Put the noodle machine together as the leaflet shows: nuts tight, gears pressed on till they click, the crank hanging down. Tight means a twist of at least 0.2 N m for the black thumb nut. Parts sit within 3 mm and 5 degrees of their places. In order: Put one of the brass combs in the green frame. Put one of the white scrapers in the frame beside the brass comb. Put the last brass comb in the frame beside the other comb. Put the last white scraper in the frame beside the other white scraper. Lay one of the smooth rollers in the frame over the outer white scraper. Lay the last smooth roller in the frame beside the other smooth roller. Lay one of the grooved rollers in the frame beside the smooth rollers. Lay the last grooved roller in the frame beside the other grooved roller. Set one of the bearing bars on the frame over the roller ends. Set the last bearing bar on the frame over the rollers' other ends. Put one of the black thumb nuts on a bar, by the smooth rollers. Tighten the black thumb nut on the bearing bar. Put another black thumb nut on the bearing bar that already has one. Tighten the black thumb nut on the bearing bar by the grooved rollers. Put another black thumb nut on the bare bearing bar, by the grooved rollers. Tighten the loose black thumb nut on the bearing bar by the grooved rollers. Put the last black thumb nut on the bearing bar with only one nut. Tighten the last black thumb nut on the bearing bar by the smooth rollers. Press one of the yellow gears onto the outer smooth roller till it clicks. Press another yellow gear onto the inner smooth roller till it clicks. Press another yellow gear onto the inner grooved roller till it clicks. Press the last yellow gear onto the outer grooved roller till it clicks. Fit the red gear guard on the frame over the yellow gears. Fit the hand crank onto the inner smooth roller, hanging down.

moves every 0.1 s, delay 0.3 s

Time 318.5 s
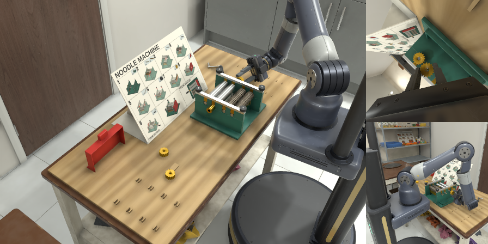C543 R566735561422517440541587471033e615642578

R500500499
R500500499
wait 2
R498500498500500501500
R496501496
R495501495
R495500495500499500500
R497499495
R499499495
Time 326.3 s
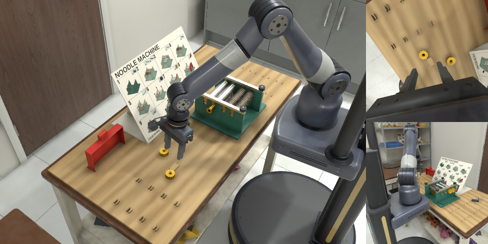C543 R498735454495600496426499567052e562622476

R501512499501497499500
R501506500
hold
hold
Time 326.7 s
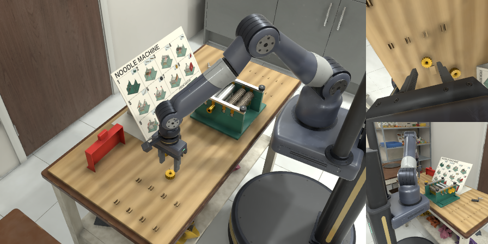C543 R496744451500600500419500558052e557630472

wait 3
R501498501
R501498502
hold
hold
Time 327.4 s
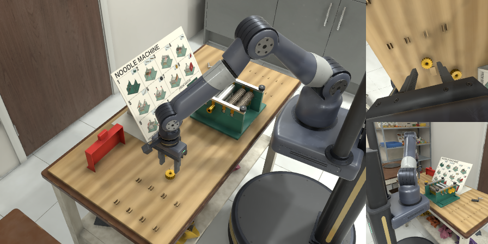C543 R496744451500600500419499558052e557630472

hold
R501506500500497500500
R501513500500495500500
R502519500500496500500
R502520501499497500500
